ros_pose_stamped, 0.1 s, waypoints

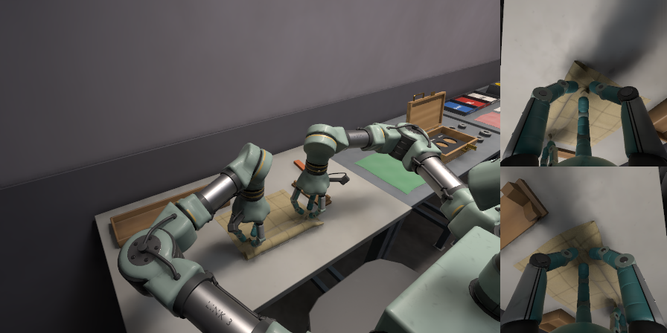R 458 -117 46, 0 0 -100, -47 88 0, 20, tips 0 -18 147, 15 9 147, -16 9 146. L 465 91 46, 0 0 -100, 53 85 0, 21, tips 0 19 146, 16 -9 147, -16 -9 146. Base. Camera 47 394 618, 68 -48 -55, -56 -83 2
right_pose: {position: {x: 0.4579, y: -0.1170, z: 0.0460}, orientation: {x: -0.241, y: 0.971, z: 0.000, w: 0.000}}
right_gripper: {position: 0.0204}
right_thumb: {thumb_x: 0.0000, thumb_y: -0.0184, thumb_z: 0.1469}
right_index: {index_x: 0.0154, index_y: 0.0090, index_z: 0.1466}
right_middle: {middle_x: -0.0160, middle_y: 0.0091, middle_z: 0.1465}
left_pose: {position: {x: 0.4649, y: 0.0908, z: 0.0463}, orientation: {x: -0.277, y: -0.961, z: 0.002, w: 0.002}}
left_gripper: {position: 0.0209}
left_thumb: {thumb_x: 0.0000, thumb_y: 0.0186, thumb_z: 0.1464}
left_index: {index_x: 0.0157, index_y: -0.0092, index_z: 0.1467}
left_middle: {middle_x: -0.0159, middle_y: -0.0095, middle_z: 0.1464}
base: {forward: 0.0000, left: 0.0000, turn_left: 0.000}

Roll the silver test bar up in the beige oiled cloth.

right_pose: {position: {x: 0.4571, y: -0.1210, z: 0.0632}, orientation: {x: -0.236, y: 0.972, z: -0.001, w: -0.002}}
right_gripper: {position: 0.0211}
right_thumb: {thumb_x: 0.0000, thumb_y: -0.0182, thumb_z: 0.1463}
right_index: {index_x: 0.0154, index_y: 0.0092, index_z: 0.1462}
right_middle: {middle_x: -0.0159, middle_y: 0.0090, middle_z: 0.1467}
left_pose: {position: {x: 0.4641, y: 0.0929, z: 0.0645}, orientation: {x: -0.269, y: -0.963, z: 0.001, w: 0.000}}
left_gripper: {position: 0.0216}
left_thumb: {thumb_x: 0.0000, thumb_y: 0.0186, thumb_z: 0.1462}
left_index: {index_x: 0.0157, index_y: -0.0090, index_z: 0.1462}
left_middle: {middle_x: -0.0158, middle_y: -0.0094, middle_z: 0.1461}
base: {forward: -0.0001, left: -0.0002, turn_left: 0.000}
